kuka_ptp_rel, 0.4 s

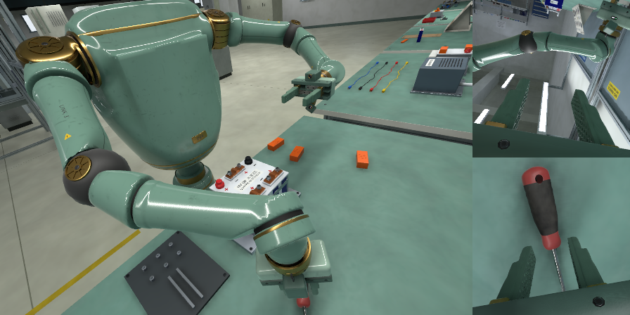R joints 64 17 -66 52 89 -88 -72, 595 -160 62, 10 13 -99, 79 60 16, 40. L joints 69 65 -90 103 -17 61 -131, 410 151 291, 0 -100 -1, 100 0 0, 51. Torso joints 402. Base. Camera 680 -335 504, -61 55 -57, 73 66 -15

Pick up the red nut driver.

R: PTP_REL {A1 -0.68, A2 -2.08, A3 -0.02, A4 -4.13, A5 -1.52, A6 2.67, A7 -2.36}
R: GRIP(42.7)
